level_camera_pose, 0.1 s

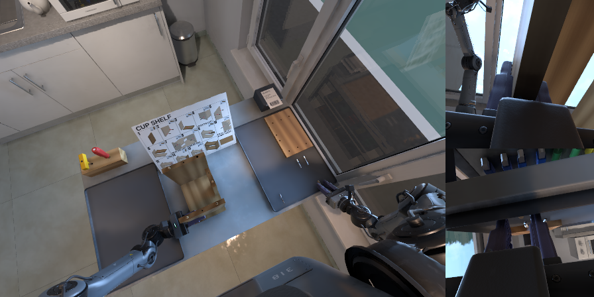R 488 945 139, -31 65 70, -92 0 -40, 26. L -90 841 3, 91 -2 41, -41 0 91, 20. Base. Camera 969, 0 94 33, 100 0 0
R622736285469565570408500460026 L478710251591498541459500591020 B500500500

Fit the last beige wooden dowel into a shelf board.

L478710251592499540460500592000
